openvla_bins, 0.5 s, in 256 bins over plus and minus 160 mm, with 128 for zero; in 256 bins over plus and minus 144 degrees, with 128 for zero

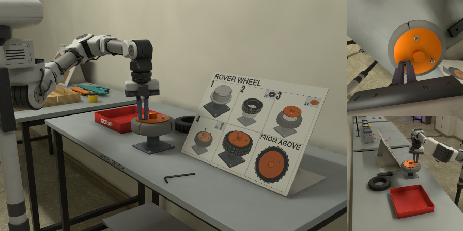R -104 2 1244, 2 97 26, 98 -7 19, 8. Base. Camera 438, 0 -97 -25

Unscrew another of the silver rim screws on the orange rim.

129 128 128 128 128 128 54 128 128 128
